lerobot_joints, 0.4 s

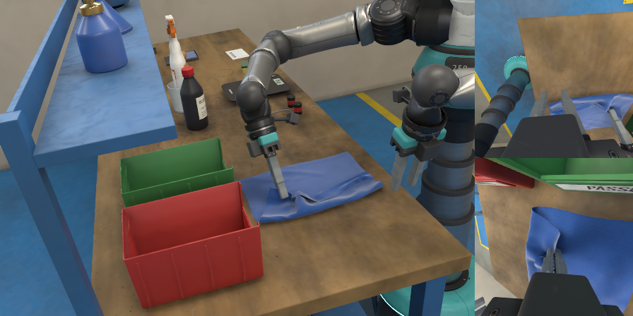R joints 57 71 -63 94 98 -64 57, 443 -289 21, 25 40 -88, -60 -65 -47, 2. L joints 87 16 -81 79 -80 92 -69, 416 -35 97, -18 -19 -97, 73 -68 0, 26. Torso joints 255. Camera 1175 119 622, -70 -50 -51, -52 85 -12
{"right_j1.pos": 56.7, "right_j2.pos": 71.5, "right_j3.pos": -62.5, "right_j4.pos": 93.9, "right_j5.pos": 98.5, "right_j6.pos": -64.3, "right_j7.pos": 56.6, "right_grip.pos": 2, "left_j1.pos": 86.9, "left_j2.pos": 15.8, "left_j3.pos": -81.2, "left_j4.pos": 78.7, "left_j5.pos": -80.3, "left_j6.pos": 92.1, "left_j7.pos": -69.4, "left_grip.pos": 33, "t1.pos": 255.2}

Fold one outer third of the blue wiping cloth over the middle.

{"right_j1.pos": 56.9, "right_j2.pos": 71.7, "right_j3.pos": -62.4, "right_j4.pos": 93.3, "right_j5.pos": 97.2, "right_j6.pos": -64.0, "right_j7.pos": 57.1, "right_grip.pos": 1, "left_j1.pos": 86.9, "left_j2.pos": 15.8, "left_j3.pos": -81.2, "left_j4.pos": 78.7, "left_j5.pos": -80.3, "left_j6.pos": 92.1, "left_j7.pos": -69.4, "left_grip.pos": 33, "t1.pos": 255.2}
